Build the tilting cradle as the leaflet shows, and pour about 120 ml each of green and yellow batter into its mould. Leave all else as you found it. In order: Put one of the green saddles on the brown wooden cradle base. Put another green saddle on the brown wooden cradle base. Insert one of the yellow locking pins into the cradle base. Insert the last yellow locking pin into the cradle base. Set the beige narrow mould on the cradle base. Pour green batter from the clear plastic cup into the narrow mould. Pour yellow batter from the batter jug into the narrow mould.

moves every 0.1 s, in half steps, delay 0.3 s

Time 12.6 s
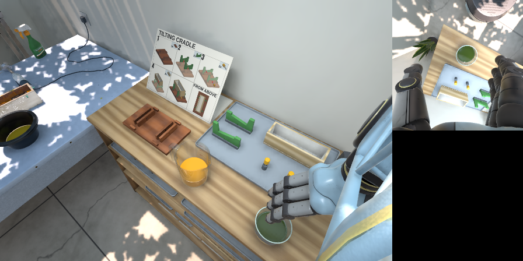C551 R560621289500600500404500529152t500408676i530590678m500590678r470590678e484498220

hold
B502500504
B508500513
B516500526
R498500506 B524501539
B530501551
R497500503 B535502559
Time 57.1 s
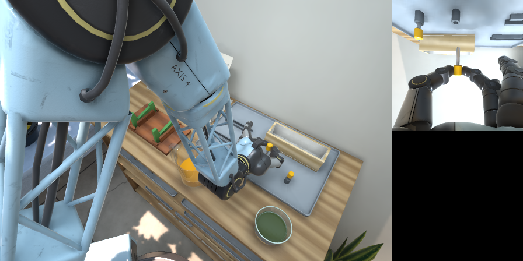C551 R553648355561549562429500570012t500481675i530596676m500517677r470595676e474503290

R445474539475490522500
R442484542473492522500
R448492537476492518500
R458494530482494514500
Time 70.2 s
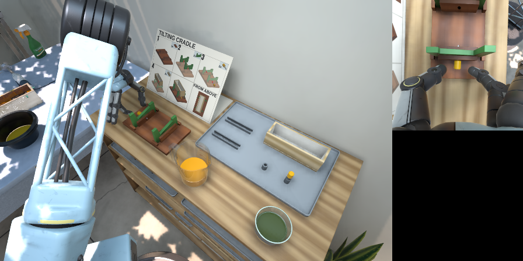C551 R425667427534590472435500424045t500464677i530625657m500533679r470622659e449549357

Rr500503498
hold
R500498500
R502486501501502502500
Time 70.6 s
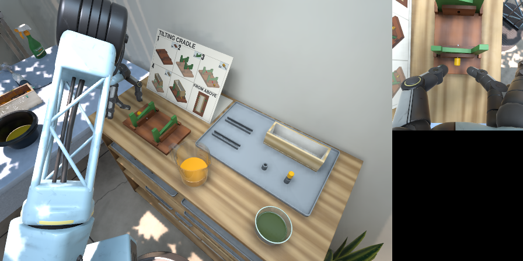C551 R424664428534590471435500424041t500467676i530625657m500531678r470625657e448548357

R506470502505506505500
R511448499511512511500
R518432495515518513500
R533432484517524513500
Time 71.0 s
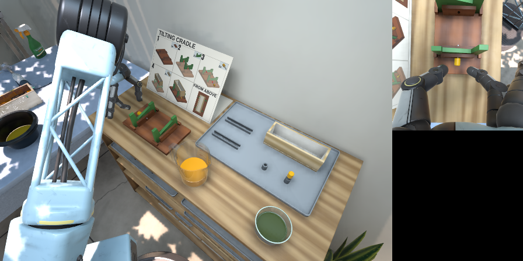C551 R424662428532590472434500425041t500467676i530625657m500531678r470624658e450546355

R548444478520526512500
R565462468519528507500
R576474459519528505500
R578484458517530505500e544444423
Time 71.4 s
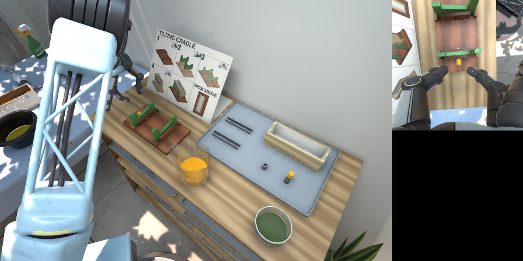C551 R429649426521595479424503435041t500467676i530625657m500531678r470624658e458532342

R581486456518530503500e538448425
R583490457518530503500
R583488455518530503500
R583488457518530501500
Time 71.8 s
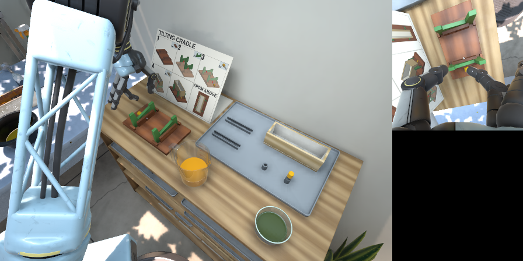C551 R445644418514598489411508454041t500467676i530625657m500531678r470624658e466520326

R581490456518530501500
R579490456518530503500
R581490454518530501500
R581490454518530501500
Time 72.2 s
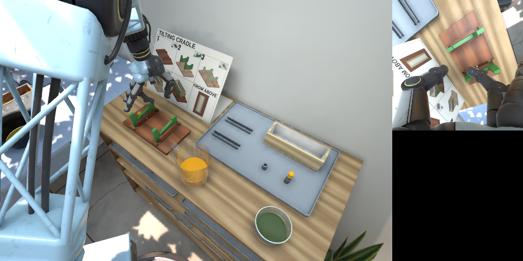C551 R462642408512599501403512477041t500467676i530625657m500531678r470624658e469510310

R579488456518530501500
R583486455518530501500
R581488456520530502500
R581490454520530502500
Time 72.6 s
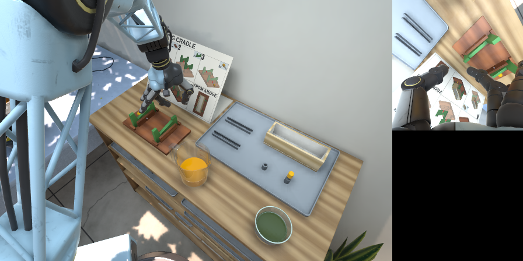C551 R479640399512599512401512501041t500467676i530625657m500531678r470624658e468503296

R579490454518530501500
R581488454518530501500
R581490454518530501500
R581490454518528501500
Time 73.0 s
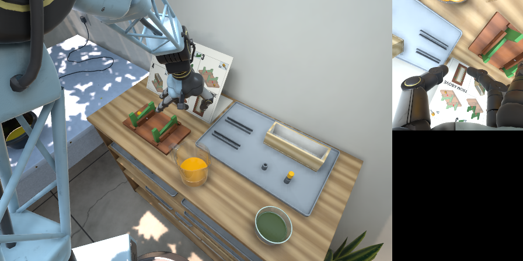C551 R497638389515596523404509525041t500467676i530625657m500531678r470624658e466498284

R580494452519528499500
R581496450521526493500
R577500449522522489500
R562502457517516490500
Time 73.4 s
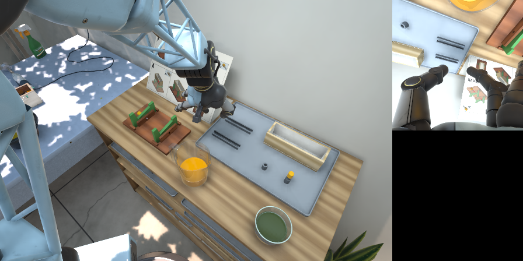C551 R515635380520592532412503547041t500467676i530625657m500531678r470624658e465495276

R549504466513510489500
R544504471511508489500
R539504472511508491500
R537504471511508491500
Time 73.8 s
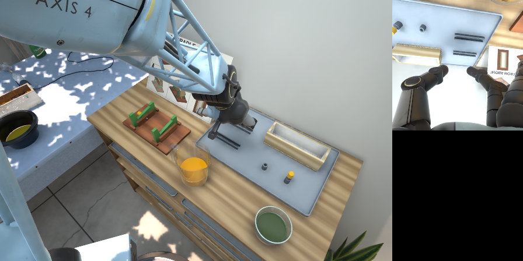C551 R530635370531586541420500560041t500467676i530625657m500531678r470624658e463494273

R535504472509508490500
R531502478509506490500
R534502476509506490500
R541504472511508491500
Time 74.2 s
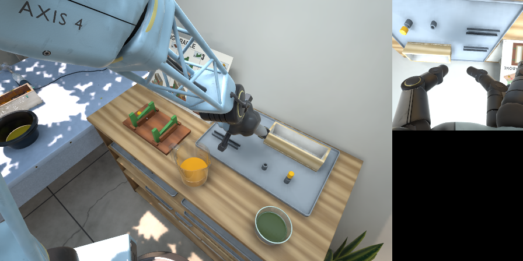C551 R538637364539580546423501564041t500467676i530625657m500531678r470624658e460494276

R553508461514512485500e511508520
R566512450519516483500e523514527
R568516449520520481500e528520539
R558522456516522480500e531524552
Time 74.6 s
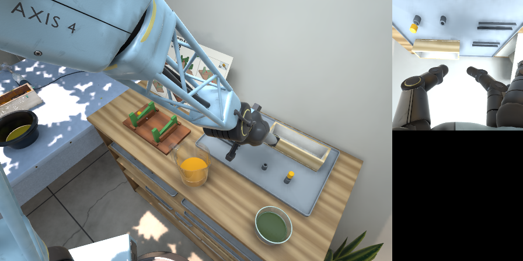C551 R546637359547573550427500568041t500467676i530625657m500531678r470624658e460495280

R548526462514526479500e530528563
R543528466512530480500e530534571
R538532469512530480500
R533538472509528482500
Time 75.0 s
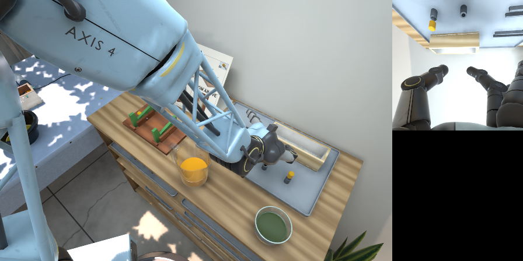C551 R560641348563559550438500578041t500467676i530625657m500531678r470624658e467500289

R527548477508524486500
R522558481506520487500
R513572485505514491500
R505576491
